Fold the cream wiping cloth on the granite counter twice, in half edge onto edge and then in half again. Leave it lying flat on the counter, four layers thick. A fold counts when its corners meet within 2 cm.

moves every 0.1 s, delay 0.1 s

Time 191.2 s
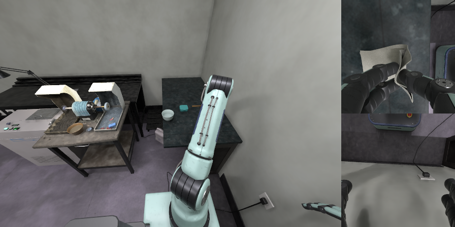C542 R648649250500600500494500600152t500408677i515590678m485590678e595549186 L576689416501599486506486401000t500512677i515494679m485493678e553565362

L495513528489498499500
L496518523489499498500
L496520519490499498500
L497521513490499499500
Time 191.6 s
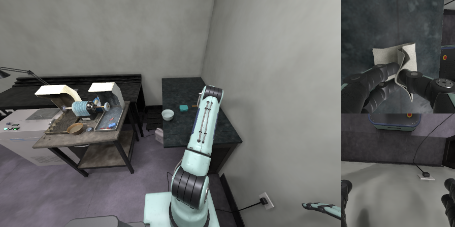C542 R648649250500600500494500600152t500408677i515590678m485590678e595549186 L574695426503595470508469405000t500512677i515494679m485493678e553587374

L499520508490499499500
L499514504492499499500
hold
hold
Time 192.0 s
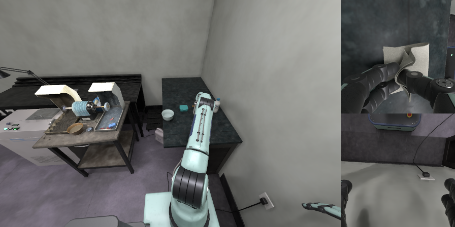C542 R648649250500600500494500600152t500408677i515590678m485590678e595549185 L574702429504590458509457410000t500512677i515494679m485493678e551603379

hold
hold
L500499500
L500498500t500494497i500504498m500504498
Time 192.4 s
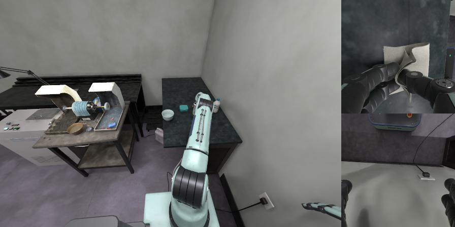C542 R648649250500600500494500600152t500408677i515590678m485590678e595549186 L574701429504591458509458410000t500512677i515494679m485493678e551603379

L500497501t500502498i500495499m500495499
L500497504501500500500t500510500i500486500m500486500
L499497508507500501500t500512500i500484500m500484500
L498496512513500502500
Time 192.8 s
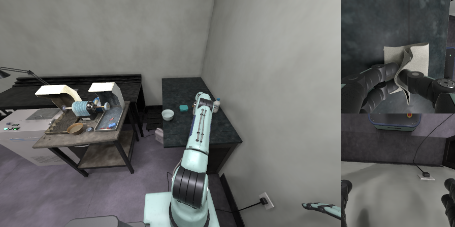C542 R648649250500600500494500600152t500408677i515590678m485590678e595549186 L574700430504591459509459409009t500517676i515486678m485486678e552600378

L499492513517500502500i500494500m500494500
L498490512518500502500t500501500
L499484506518500502500
L500479499516500502500
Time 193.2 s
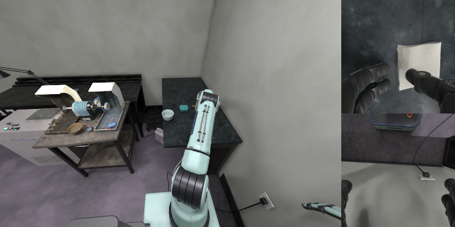C542 R648649250500600500494500600152t500408677i515590678m485590678e595549186 L573698436502598482510482402024t500524677i515477678m485477678e553582372

L498481486511500501500
L496487476506500501500
L494493470503500501500
L495496468503500500500
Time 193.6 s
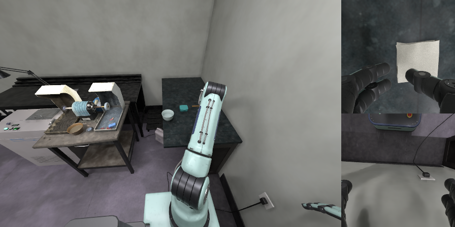C542 R648649250500600500494500600152t500408677i515590678m485590678e595549186 L572691430501600497510497401024t500524677i515477678m485477678e553566363

L494498467502500500500
L494499470502500501500
L497500481
hold
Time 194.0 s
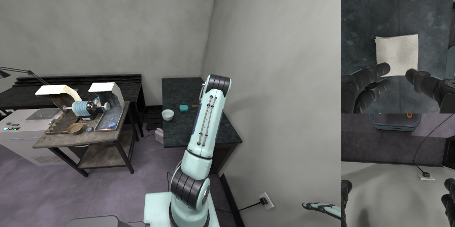C542 R648649250500600500494500600152t500408677i515590678m485590678e595549186 L569690417500600501510501401024t500524677i515477678m485477678e551557356

hold
hold
L499504502t500504500i500497500m500497500
L499508504t500507500i500493500m500493500
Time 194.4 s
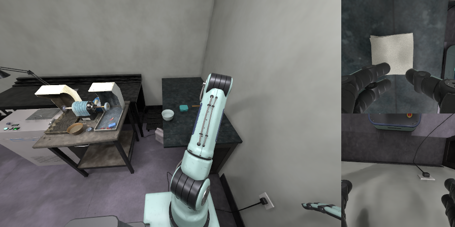C542 R648649250500600500494500600152t500408677i515590678m485590678e595549186 L569690416500600500510500401024t500524677i515477678m485477678e551558357

L499513505t500510500i500490500m500490500
L500515504t500508500i500491500m500491500
L500517502
L500517501
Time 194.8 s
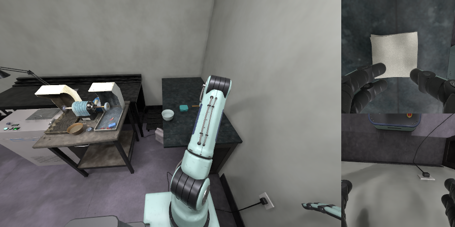C542 R648649250500600500494500600152t500408677i515590678m485590678e595549186 L569697418500600500510500400045t500534677i515467678m485467678e553562360

L500515500t500501500
L500511500
L500508500
L500506500
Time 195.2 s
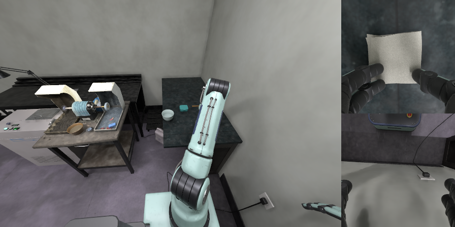C542 R648649250500600500494500600152t500408677i515590678m485590678e595549186 L569702418500600500510500401047t500535677i515466678m485466678e554566362

hold
hold
hold
hold
L501479500t500503500i500496500m500497500
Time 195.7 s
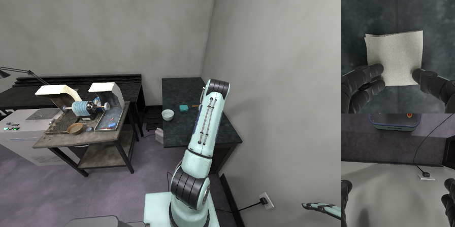C542 R648649250500600500494500600152t500408677i515590678m485590678e595549186 L569703418500600500510500401047t500535677i515466678m485466678e554566362

L504457500t500507500i500491500m500493500
L509447501t500510500i500489500m500490500
L514451501t500511500i500489500m500489500
L524457504t500512500i500489500m500488500
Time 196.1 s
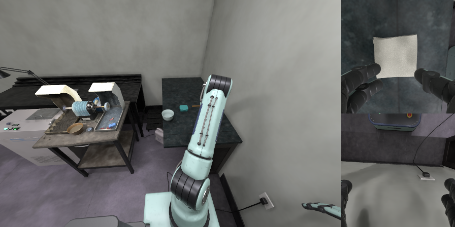C542 R648649250500600500494500600152t500408677i515590678m485590678e595549186 L572686419501600501510501401063t500543677i515458678m485459678e552555355

L530464504499501501500t500512500i500489500m500488500
L521479502t500512500i500489500m500488500
L508494501t500510500i500490500m500490500
hold
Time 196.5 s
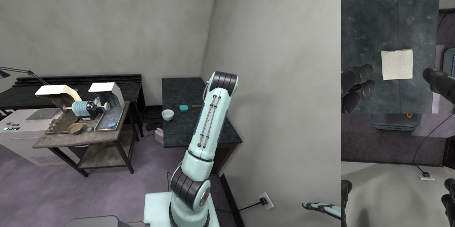C542 R648649250500600500494500600152t500408677i515590678m485590678e595549186 L581674420500600500509500400090t500557677i515445678m485445678e553554352

hold
hold
Lm500499500
hold
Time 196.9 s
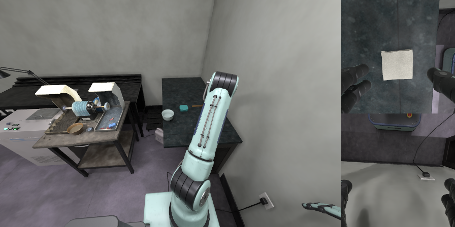C542 R648649250500600500494500600152t500408677i515590678m485590678e595549186 L581674420500600500509500400099t500562677i515440678m485440678e554554352

hold
hold
hold
hold
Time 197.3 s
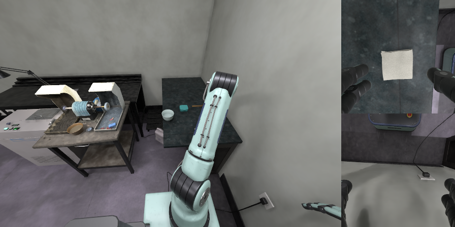C542 R648649250500600500494500600152t500408677i515590678m485590678e595549186 L581674420500600500509500400099t500562677i515440678m485440678e554554352

hold
hold
hold
hold
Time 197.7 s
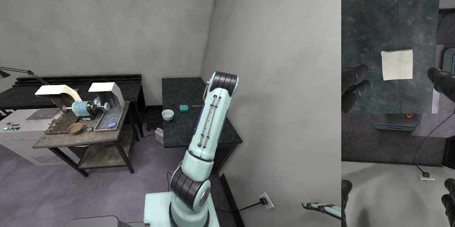C542 R648649250500600500494500600152t500408677i515590678m485590678e595549186 L581674420500600500509500400099t500562677i515440678m485440678e554554352

done
